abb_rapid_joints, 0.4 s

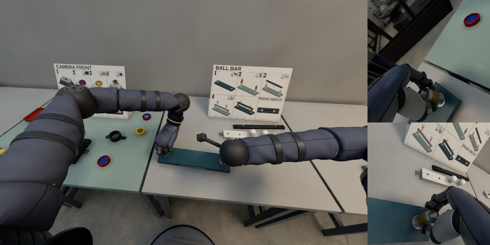R joints 87 34 -106 130 45 -99 123, 436 -121 64, 1 0 -100, 91 -41 1, 17, tips 14 30 124, 24 63 126, 5 62 125, -10 43 56, -22 42 51. L joints 90 24 -105 89 114 -104 -142, 439 139 64, 0 0 -100, 90 -44 0, 18, tips 15 -30 124, 24 -62 126, 6 -62 125, -10 -43 56, -22 -42 50. Torso joints 693. Camera 131 11 557, 70 10 -71, 14 -99 0
T_ROB_R: MoveAbsJ [87.5,34.2,-105.8,130.2,45.5,-98.5,122.6], vmax, fine, tool0;
T_ROB_R: g_MoveTo 17.0;
T_ROB_R: Set_thumb [13.7,30.2,124.0];
T_ROB_R: Set_index [23.7,62.5,125.6];
T_ROB_R: Set_middle [4.7,61.9,124.7];
T_ROB_R: Set_ring [-10.3,43.1,55.6];
T_ROB_R: Set_little [-21.9,41.6,50.9];
T_ROB_L: MoveAbsJ [90.4,24.1,-105.4,88.6,113.6,-104.1,-141.7], vmax, fine, tool0;
T_ROB_L: g_MoveTo 17.7;
T_ROB_L: Set_thumb [14.8,-29.5,124.0];
T_ROB_L: Set_index [24.2,-61.9,125.6];
T_ROB_L: Set_middle [5.9,-62.5,125.1];
T_ROB_L: Set_ring [-10.4,-43.3,55.5];
T_ROB_L: Set_little [-21.9,-41.8,50.4];
Set_torso [693.1];

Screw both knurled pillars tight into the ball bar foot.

T_ROB_R: MoveAbsJ [89.0,39.2,-107.7,132.6,41.1,-88.4,109.4], vmax, fine, tool0;
T_ROB_R: g_MoveTo 24.0;
T_ROB_R: Set_thumb [13.7,26.3,124.5];
T_ROB_R: Set_index [23.7,66.6,125.7];
T_ROB_R: Set_middle [4.4,66.4,125.0];
T_ROB_R: Set_ring [-10.6,42.8,55.5];
T_ROB_R: Set_little [-21.2,40.8,51.2];
T_ROB_L: MoveAbsJ [89.3,26.8,-103.6,87.3,117.6,-101.0,-131.6], vmax, fine, tool0;
T_ROB_L: g_MoveTo 25.1;
T_ROB_L: Set_thumb [15.3,-24.8,124.4];
T_ROB_L: Set_index [24.2,-65.9,125.7];
T_ROB_L: Set_middle [5.9,-66.5,125.4];
T_ROB_L: Set_ring [-10.1,-42.7,55.6];
T_ROB_L: Set_little [-21.4,-41.8,50.3];
